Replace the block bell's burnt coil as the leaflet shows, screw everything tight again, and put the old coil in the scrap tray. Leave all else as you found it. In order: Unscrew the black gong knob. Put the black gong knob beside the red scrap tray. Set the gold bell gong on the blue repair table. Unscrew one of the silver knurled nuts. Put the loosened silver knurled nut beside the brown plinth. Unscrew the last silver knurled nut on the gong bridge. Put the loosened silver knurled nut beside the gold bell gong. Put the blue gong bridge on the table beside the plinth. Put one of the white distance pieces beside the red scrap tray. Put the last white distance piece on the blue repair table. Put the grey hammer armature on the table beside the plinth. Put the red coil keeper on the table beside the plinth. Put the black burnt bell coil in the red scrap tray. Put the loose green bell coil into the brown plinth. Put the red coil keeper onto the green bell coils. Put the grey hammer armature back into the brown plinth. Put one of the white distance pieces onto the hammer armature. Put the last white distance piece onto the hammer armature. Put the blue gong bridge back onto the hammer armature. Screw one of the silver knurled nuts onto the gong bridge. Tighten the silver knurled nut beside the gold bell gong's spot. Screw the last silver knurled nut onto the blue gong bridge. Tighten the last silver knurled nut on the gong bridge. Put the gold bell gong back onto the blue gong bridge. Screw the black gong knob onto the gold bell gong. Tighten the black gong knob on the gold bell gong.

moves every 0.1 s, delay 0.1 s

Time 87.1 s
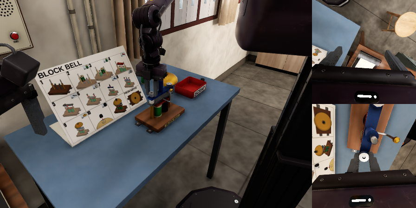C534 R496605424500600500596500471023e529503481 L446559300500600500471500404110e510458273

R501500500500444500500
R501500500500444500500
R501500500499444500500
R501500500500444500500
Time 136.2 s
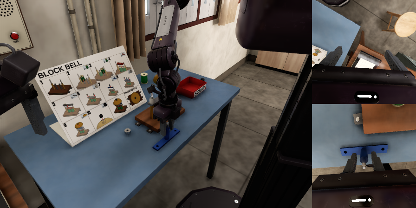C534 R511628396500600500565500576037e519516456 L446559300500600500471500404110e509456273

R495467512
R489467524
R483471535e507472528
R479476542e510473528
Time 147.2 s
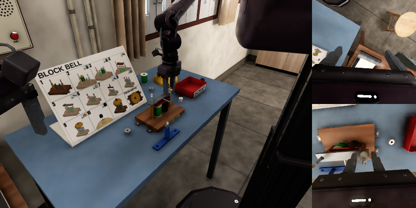C534 R515613446500600500565500576036e552506498 L446559300500600500471500404110e509456273

hold
R502498500
R501491500
R501484501
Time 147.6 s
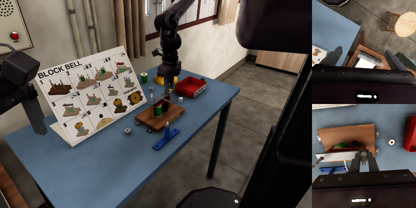C534 R515613446500600500565500576019e552506498 L446559300500600500471500404110e509456273

R502479500
R503478500e501487503
R502480500
R501485500
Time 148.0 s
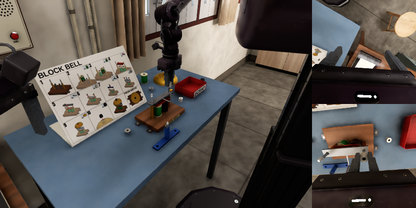C534 R515605446500600500565500576019e554502499 L446559300500600500471500404110e509456273

R501491501
hold
hold
hold
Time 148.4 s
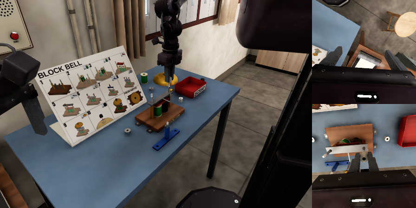C534 R515600446500600500565500576019e554500500 L446559300500600500471500404110e509456273

R505494501500496500500
R511489502500492500500
R519498506500490500500
R527512510500489500500
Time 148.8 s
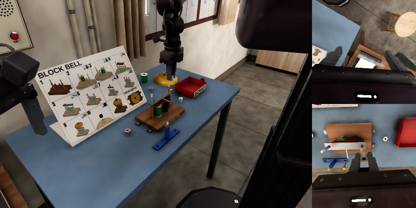C534 R517598447500600500558500581019e556499501 L446559300500600500471500404110e509456273

R533522512499488500500
R535528514499487500500
R534533513500487501500
R532537511500487501500
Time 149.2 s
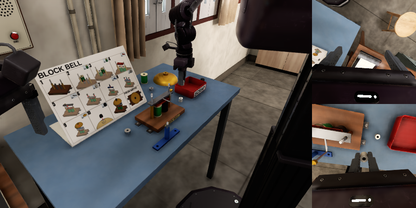C534 R531608452500600500542500591019e567501504 L446559300500600500471500404110e509456273

R527540509500486500500
R521542508500486500500
R515542505500487501500
R509538502500489501500
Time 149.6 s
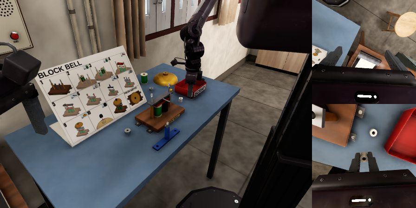C534 R542627456501600500523500597019e573506504 L446559300500600500471500404110e509456273

R505527500500493500500
R502516500500497500500
R501510500
R501507500500500500518
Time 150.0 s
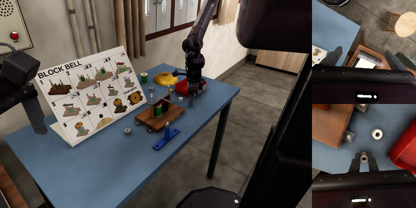C534 R543638456500600500514500599019e569512502 L446559300500600500471500404110e509456274

R501504500
hold
hold
hold
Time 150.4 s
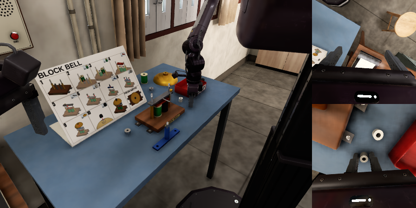C534 R543639456500600500514500599034e568513502 L446559300500600500471500404110e509456273

hold
hold
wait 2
R501487500
R500473500500499501506
